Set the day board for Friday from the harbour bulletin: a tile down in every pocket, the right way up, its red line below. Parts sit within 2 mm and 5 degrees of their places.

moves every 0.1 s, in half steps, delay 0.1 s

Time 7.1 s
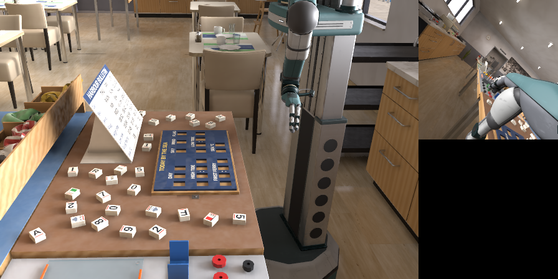C527 R577649572496588452485452413096t515488623i521606624m504606625e571552562

hold
B496500503
B486500510
B472500520
B459499529
B448498538
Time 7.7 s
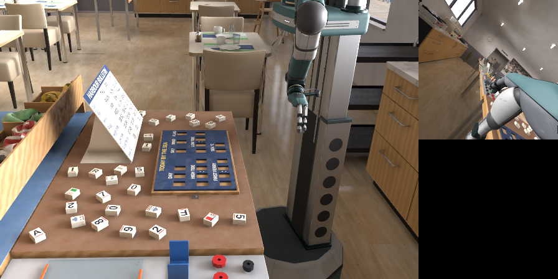C527 R590649573499588452489452413096t515488623i521606624m504606625e585552563

B441498542
B437498543
B437497544
B440498543
B448498536
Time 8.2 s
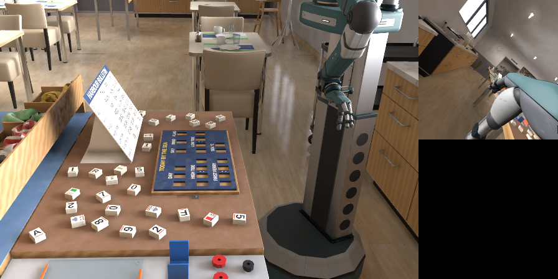C527 R629649581506588452502452412096t515488623i521606624m504606625e620552569

B458499529
B471499521
B485500510
B498500507
B508500513
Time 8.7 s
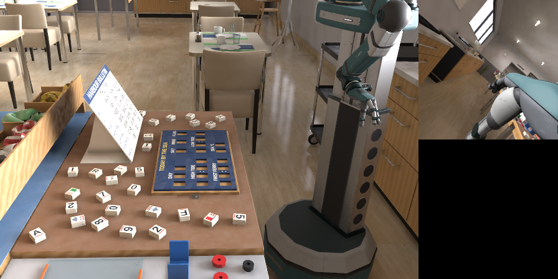C527 R649649588509588453509452413096t515488623i521606624m504606625e646552576

B517500527
B524501542
B530501554
R500500500 B535502563
B539502570
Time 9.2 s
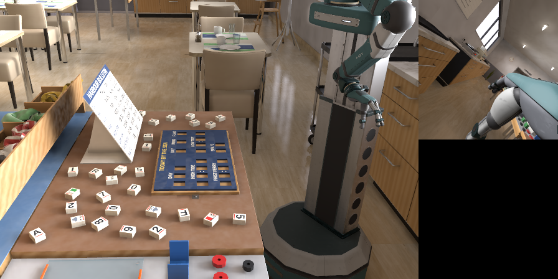C527 R650649582517588455522452415096t515488623i521606624m504606625e649552570

B542503576
B544503579
R503500500 B544503579
B543503576
B540503572
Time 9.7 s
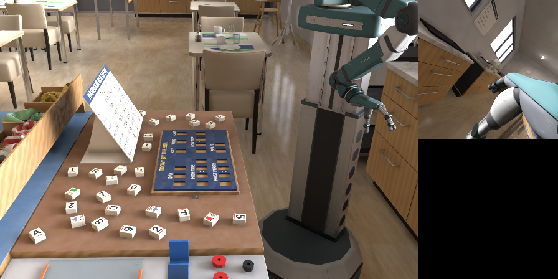C527 R654649574528588461543452423096t515488623i521606624m504606625e655552563

R500500500 B537502565
B531502555
B525501545
B518501532
B511500518
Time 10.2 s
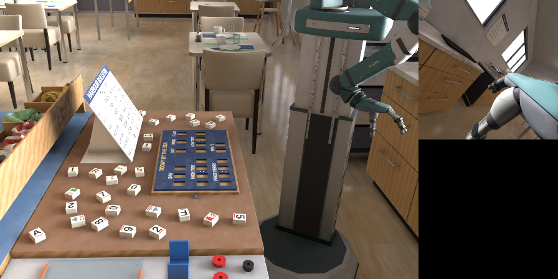C527 R659649567535588468558452434096t515488623i521606624m504606625e663552557

B505500505
R498500501 B504500493
B509500481
B515500469
R497500495 B521500458
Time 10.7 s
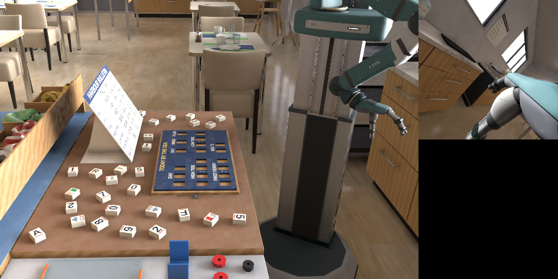C527 R655649562534588466556452432096t515488623i521606624m504606625e659552551

B525499448
B530499439
B533498432
B537498426
B539497421
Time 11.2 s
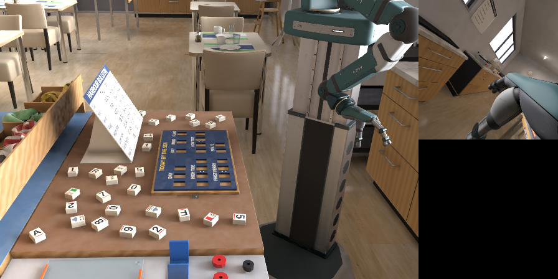C527 R630649541525588460540452421096t515488623i521606624m504606625e632552529

B541497418
B541497417
B541497419
B540497420
B538497423
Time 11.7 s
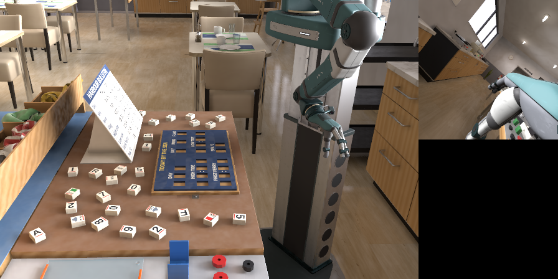C527 R592649522513588454515452413096t515488623i521606624m504606625e590552510

B536497429
B533498436
B528498445
B523499454
B519499464
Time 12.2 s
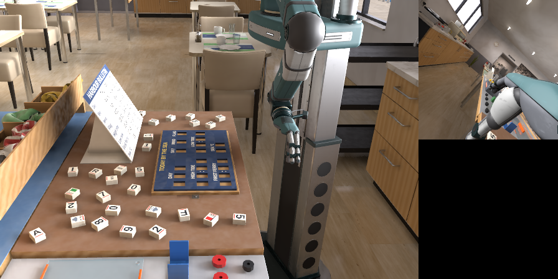C527 R560649515502588452495452412096t515488623i521606624m504606625e556552505

B514499474
B507499485
R502500501
hold
hold
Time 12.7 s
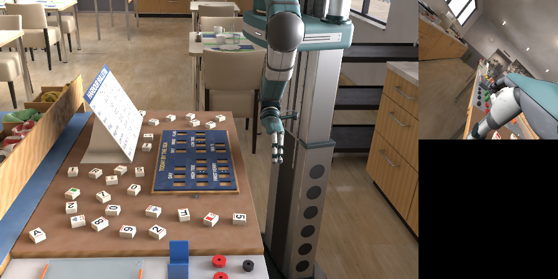C527 R554649515500588452491452413096t515488623i521606624m504606625e549552504

hold
hold
hold
hold
B500500500
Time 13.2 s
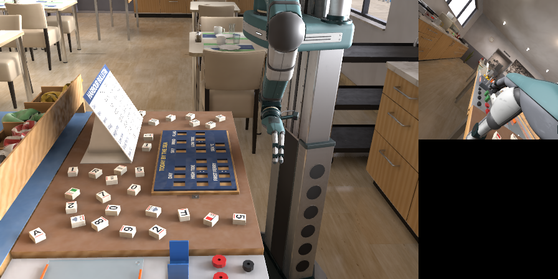C527 R553649515500588452491452413096t515488623i521606624m504606625e549552504

Ri498500500m500488501
Ri496500500m500457488
Ri495500500m501442464
Rm502456455
Ri498500500m502480465
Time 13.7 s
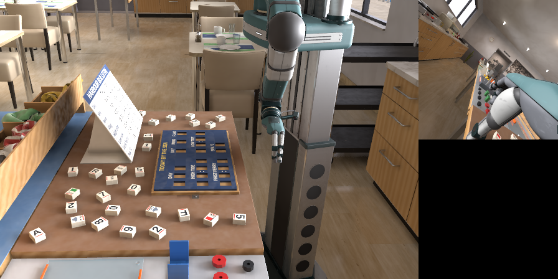C527 R553649515500588452491452413073t515488623i516605624m505549593e549552504

Rm501495485
Rm500498493
Rm500500495
R493510496499506496500t500510501i500490501
R477528485498516487500t500512501i500489501
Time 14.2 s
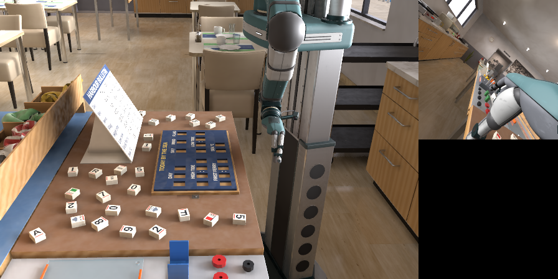C527 R553650515500588452489452413068t515490624i516603625m506544575e548552504

R449536481501532475500t500514501i500486501
R412524489508554463500t500512500i500487500
R381498502519568455500t500513500i500487500
R370472517527572456500t500503500i500498500
R375454531531572457500t500513500i500489500m500499498
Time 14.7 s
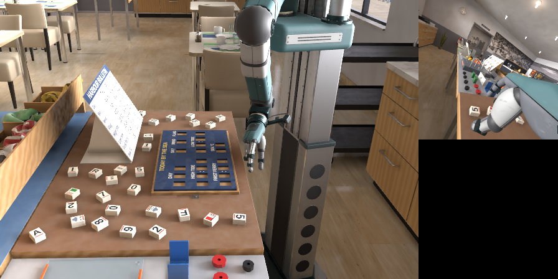C527 R531653513507591459437473427039t515509624i516583625m506544574e521543508

R379446545531570457500t500504500i500496500m500499500
R386440557531568457500
R393438569531566457500t500499500m500500501
R400438580529564456500
R409440584527564456500t500501500
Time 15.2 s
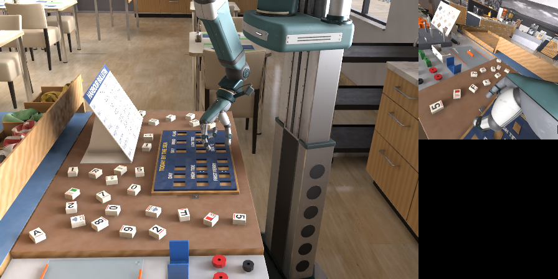C527 R504638528525593474405519477032t515514625i516579625m506543574e494503530

R416440592523564457500
R418438599517564461500i499500500
R427444596511560470500
R443456577502550486500
R462472552499536498500
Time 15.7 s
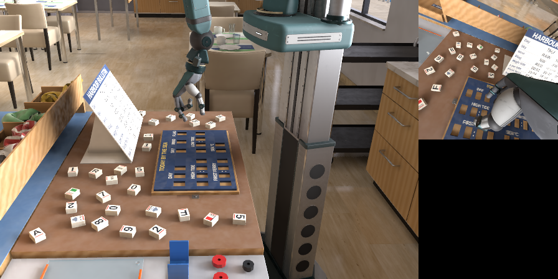C527 R486624549536587466417546530032t515514625i515579625m506543574e489478560

R480488526
R493498510500504500500
hold
hold
hold
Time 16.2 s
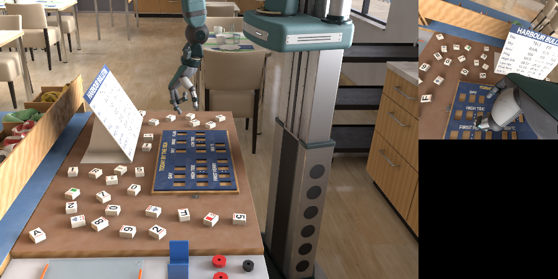C527 R483622552533587463419546536032t515514625i515579625m506543574e488476563

hold
hold
R499510483502480507500
R500524463504456514500
R501538438506432523500
R502546420508416529500
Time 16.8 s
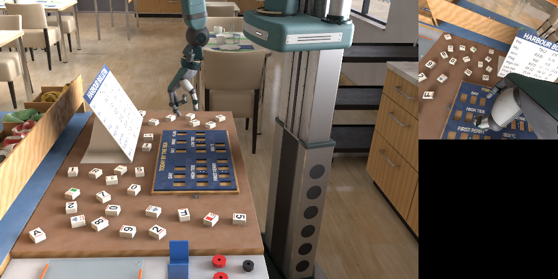C527 R483625549534589469412542524032t515514625i515579625m506543574e488479560

R504552412509408534500
R507556410510408536500
R509560409509410540500
R509562409511410543500
R509564411512412547500
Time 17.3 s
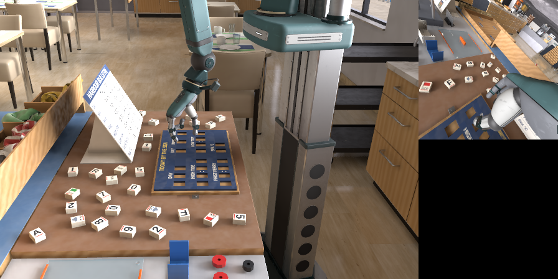C527 R483641527513599503416513447031t515514625i515579625m506543574e490500536

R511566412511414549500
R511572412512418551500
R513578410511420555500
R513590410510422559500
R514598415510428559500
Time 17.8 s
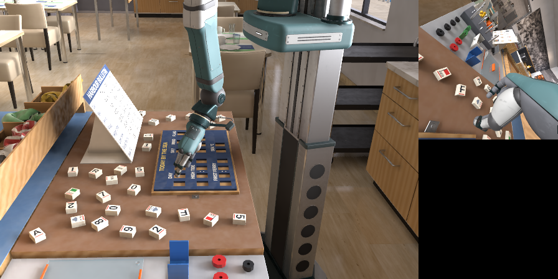C527 R482659505462592507475497403031t515514625i515579625m506543574e499526520

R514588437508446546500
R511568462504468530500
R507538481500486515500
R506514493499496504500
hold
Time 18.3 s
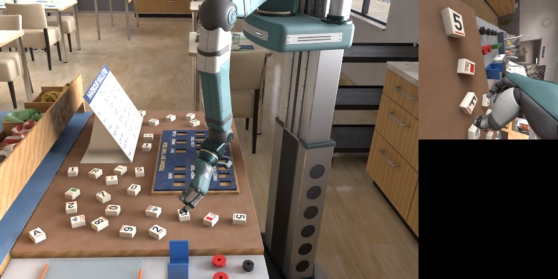C527 R483676493436577494509500400031t515514625i515579625m506543574e506545517

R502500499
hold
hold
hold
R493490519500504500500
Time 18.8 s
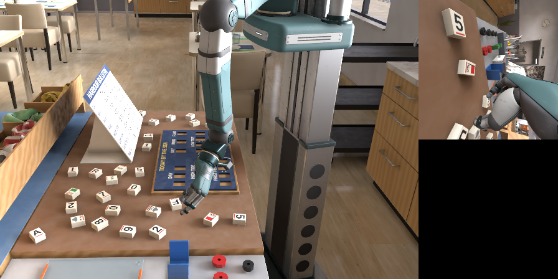C527 R483676492437577494509500400031t515514625i515579625m506543574e506545517

R485484539500508500500
R480494548500510500500
R482508543500510500500
R488512528
hold
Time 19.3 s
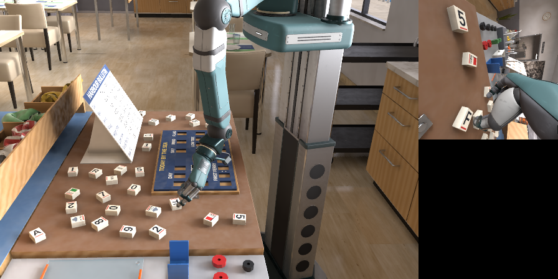C527 R480675502437577499502500400031t515514625i515579625m506543574e501545521

hold
R499498502500500500500
hold
hold
hold
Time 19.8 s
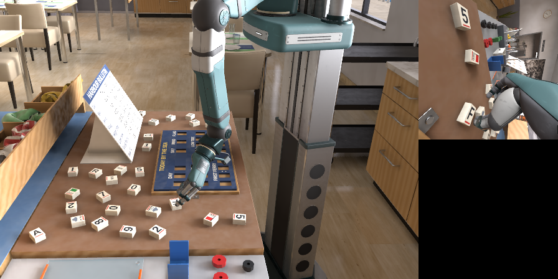C527 R480676502436577499502500400031t515514625i515579625m506543574e501545521

R488512520499498512500
R480524534499496525500
R484526529501496519500
R492522512500498508500
R498524501
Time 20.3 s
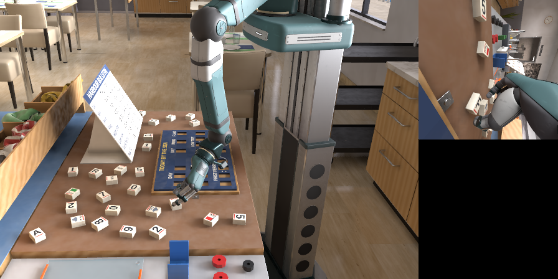C527 R476680507428569497504500400031t515514625i515579625m506543574e500554525

R500524500
R500516500
hold
hold
hold
Rt500512500i500488500
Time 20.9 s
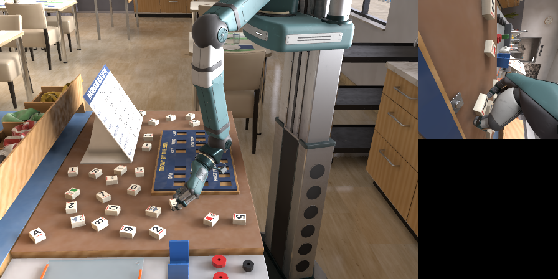C527 R476683507428569497504500400031t515514625i515579625m506543574e501557526

hold
Rt500512500i501489500
Rt500501499i501497499
Rt500502499i501496499m500500497
hold
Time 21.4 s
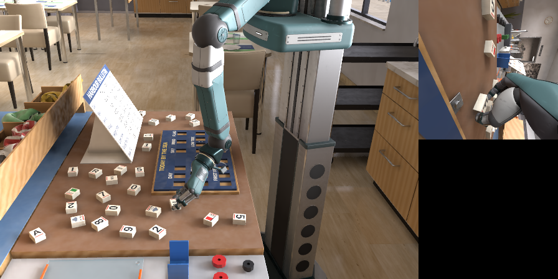C527 R476683507428569497504500400022t515521625i515572626m506543573e501557526

R498498499499508487500t500507499i500493499m500500497
R494496498499520468500m500500497
R491494495497534451500
R489494495494546442500
R488494497488556440500t501506499m500501498
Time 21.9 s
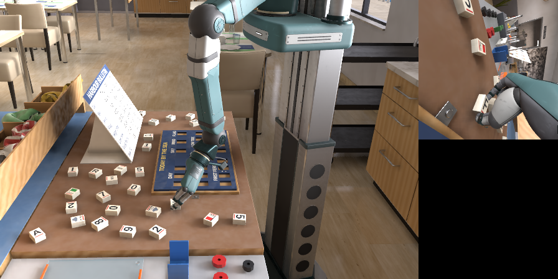C527 R476683507452588508481499402021t515521624i515571625m506543569e497548525

R490494499482562445500
R489496501478564452500
R491498504475566457500
R492500506469568462500
R494502507466568465500
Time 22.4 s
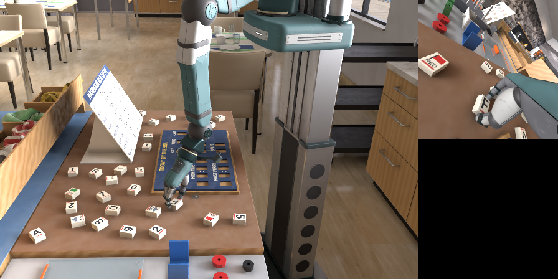C527 R475683507498600501430499429021t515522624i515571625m506544567e493542528

R495502509461568470500
R497502510457566475500
R499504512452564480500
R501506513444560484500
R503506511443554490500
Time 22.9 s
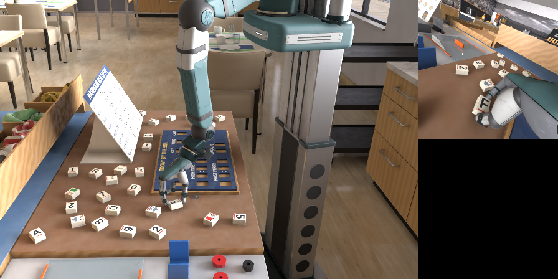C527 R475683507508590458402500480021t515522624i515571625m506544567e491550532

R504506509446542493500
R502498507461528497500
R501480504479512500500
R501458519498506499500
R502438544509506496500
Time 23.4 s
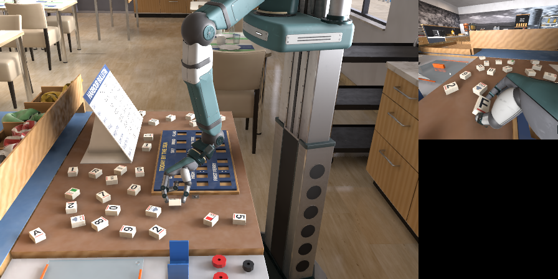C527 R476679509499575434400501503021t515522624i515571625m506544567e492555534

R503442578517510490500
R504464609525514486500
R504498609525514484500
R502528580518510488500
R502534544510506493500
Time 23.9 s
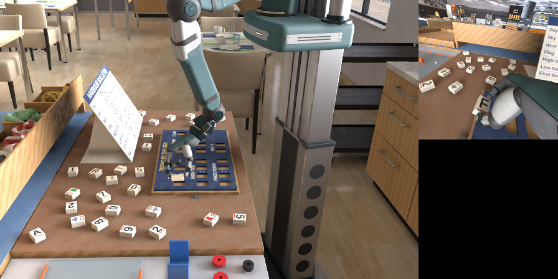C527 R477674532501585448401510514021t515522624i515571625m506544567e481544545

R501520519
hold
hold
hold
hold
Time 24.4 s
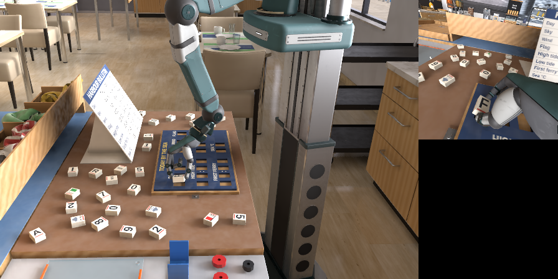C527 R477676535502586450402511515021t515522624i515571625m506544567e480545546

R498506499510490501500
R498512501518480501500t500506499
R498512501515484500500m500500499
R499510502i501493499
R497508503502500499500
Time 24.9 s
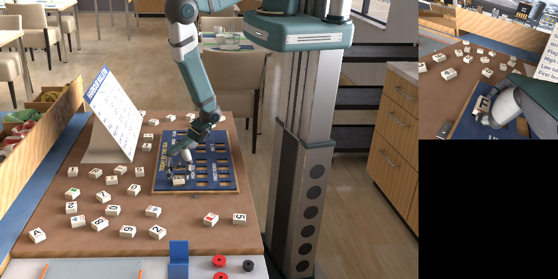C527 R477679535506591458401510507021t515522624i515571625m506544567e480545546

R494504507502500501500
R496506505495500509500
R501510504489502518500
R505510504487502517500
R506508502490502512500
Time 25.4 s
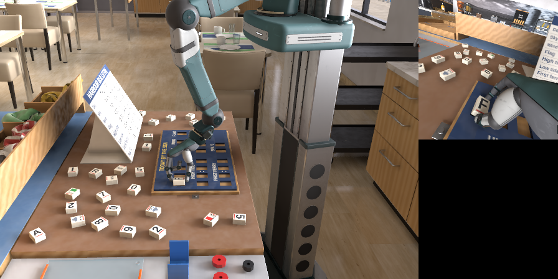C527 R476680536499589455400502507022t516519625i515568625m506544566e481549548

R504506499
hold
hold
hold
Rt500503500i501497500
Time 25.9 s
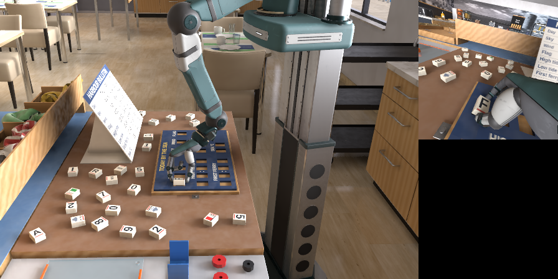C527 R477680536496588452400499508021t516521624i515570626m506544566e482553548

R499504502t500499500i500499500
R499502502t500497500i500502500
R499498502t500495500i500504500
R499484502t500492500i500511500m500500502
R495468503t499493500m500499505
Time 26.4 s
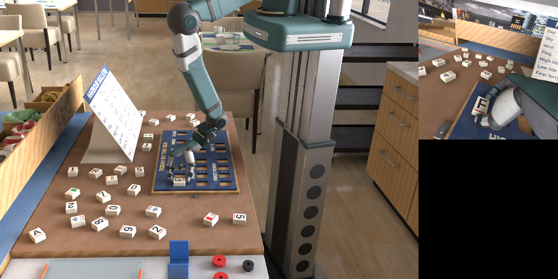C527 R477680536495588452400499508026t516517624i515573626m506544566e482552548

R472452504505500504500t499497500i500505500m500500505
R441442508513496506500m500500505
R412444510519494505500
R394454514524492505500t500501500m500500502
R385462515527488506500m500500501
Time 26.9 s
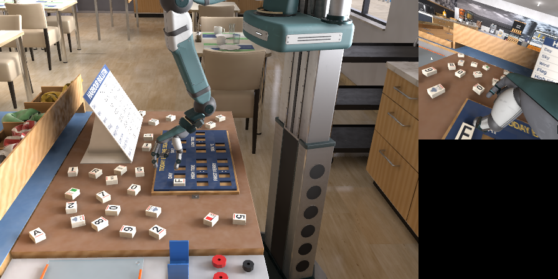C527 R460666539493593463400494504034t515513624i515580626m506544573e475534553

R381466516527486506500
R379468517527484506500
R379468517527482506500
R380472520528482504500
R381474522528480504500
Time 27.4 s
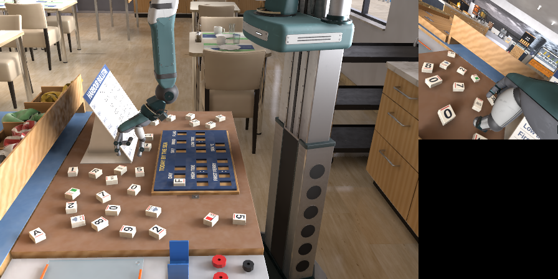C527 R432659543493598484401491489033t515514624i515580626m506544574e472523560

R379476524528480504500
R378478521526478503500
R378480521527478501500
R380480520527476501500
R388482520524478503500
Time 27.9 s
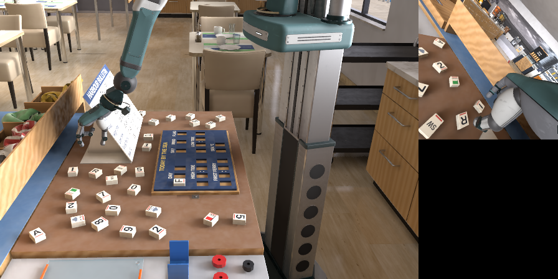C527 R397653550492599509406496465033t515514624i515580626m506544574e470525568

R399484517522478502500
R424490512516484502500
R450494507510490503500
R476496504506494502500
R491498502
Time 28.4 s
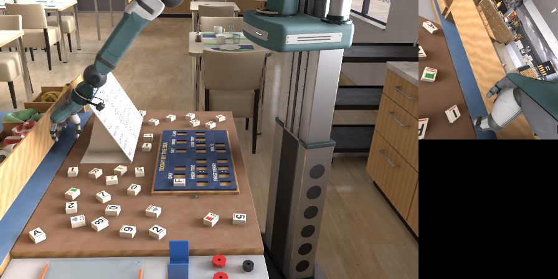C527 R380650553489597521412501453033t515514624i515580626m506544574e470536570

hold
hold
hold
R500508500e500508500
R500524500e500522500
R502540501e500538500
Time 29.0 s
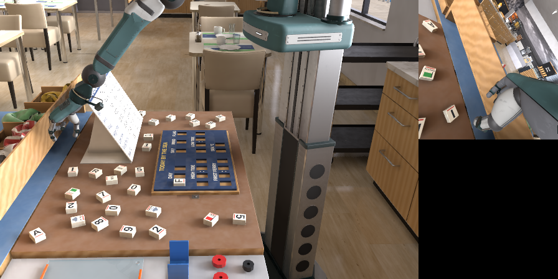C527 R379652553489597521412500453033t515514624i515580626m506544574e470538570

R500550500e500550500
R500556500e502560501
R500548500e502548501
R500542500e500542500
R500542500e500542500
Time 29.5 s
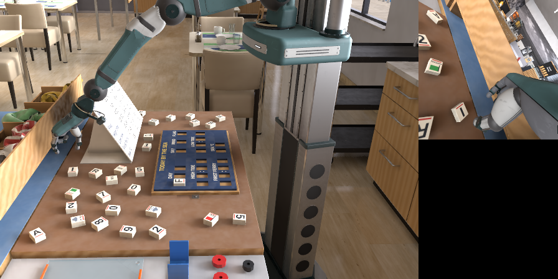C527 R379664553489597521412500453033t515514624i515580626m506544574e470551570

R500542500e500542500
R498540499e500540500
R500536500e498534499
R500524500e498522499
R500508500
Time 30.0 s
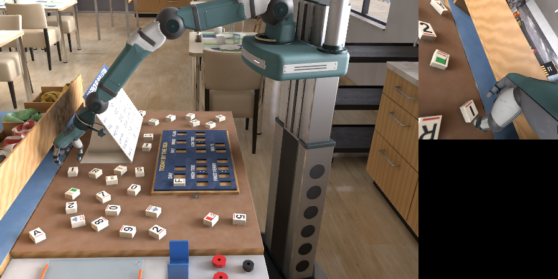C527 R379675553489597521412500453033t515514624i515580626m506544574e470561570

hold
hold
hold
hold
R505520504494508498500t500501500i500498500
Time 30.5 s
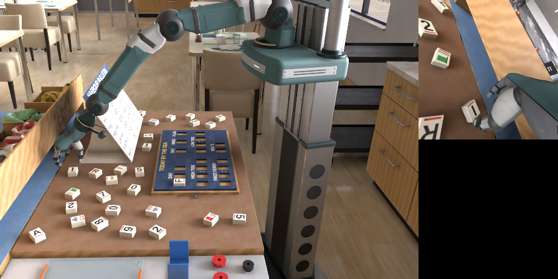C527 R379675553489597521412500453033t515514624i515580626m506544574e470561570

R511540505491514495500t500505500i500494499m500500499
R509542505i500495500m500500501
R503530503i500497500m500499500
R500516500m500500501
hold
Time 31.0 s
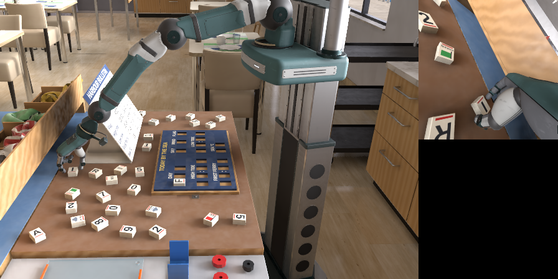C527 R381683554492598518409501458026t515518624i515575626m506543574e471568571

hold
hold
Rt500511500i500488500
hold
Rt500511500i500488500
Rt500500499i500497499
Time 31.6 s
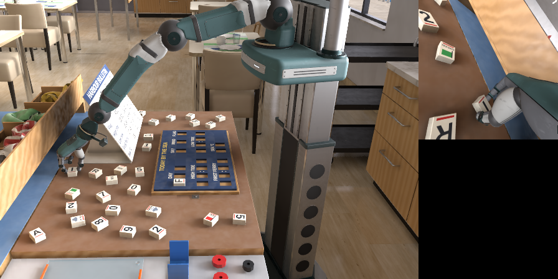C527 R381683554492598518409500458015t515525625i515567626m506544574e471569571

Rt500503499i501493498m500500498
Ri501494498m500500497
R502500499507490506500t501507499i501494499m500500497
R505502497521470514500m500500497
R508504494535452524500
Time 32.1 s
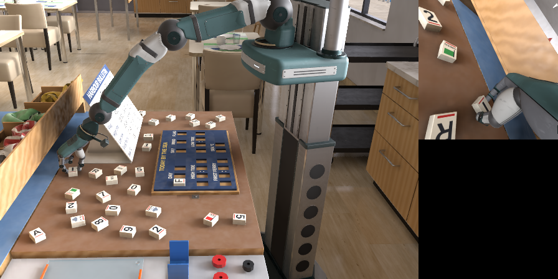C527 R381683554486596523413499450015t515524625i515566626m506544571e471568570

R510506494545442533500m500500497
R511506497545446540500
R511506499540456543500
R508498500528470533500
R504484501514486516500
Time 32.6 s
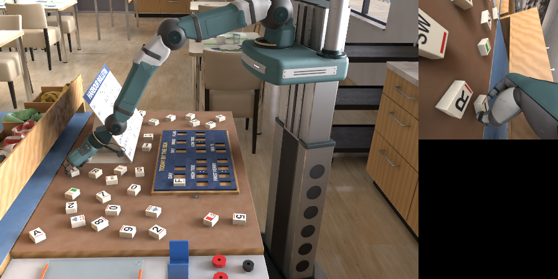C527 R382683553444573540442500419015t515524625i515566626m507544568e472567568

R513464499
R534448499498500499500
R565444498497500497500
R596452498495500495500
R616464500494500492500
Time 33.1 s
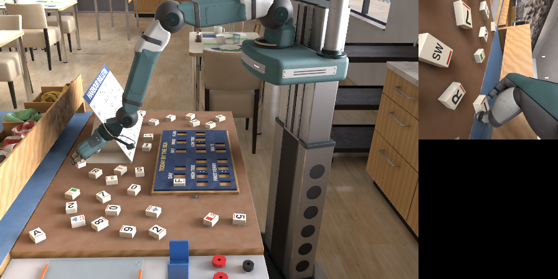C527 R392672553443572539443499417015t515524625i515566626m507544568e470554566

R627476499494500490500
R633486500494500490500
R637492501494498490500
R637500501494498490500
R636510503496498491500
